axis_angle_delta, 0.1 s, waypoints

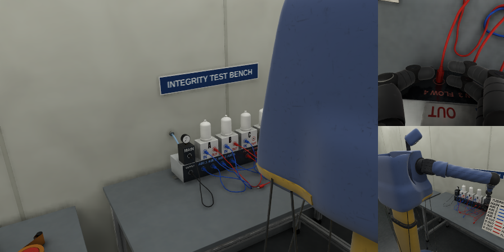R 739 -606 52, 6 0 -100, 9 100 1, 22, tips 0 -23 158, 15 21 160, -15 22 160. Base. Camera -361 719 799, 79 -52 -32, -57 -82 -6

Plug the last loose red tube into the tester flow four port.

position: -1.7 1.5 2.7; rotation: 0.16 0.94 -0.29 0.3; gripper: 2.4; thumb: 0.0 -0.1 0.0; index: 0.0 0.0 0.0; middle: 0.0 0.1 0.0
base: 0.0 0.0 0.0
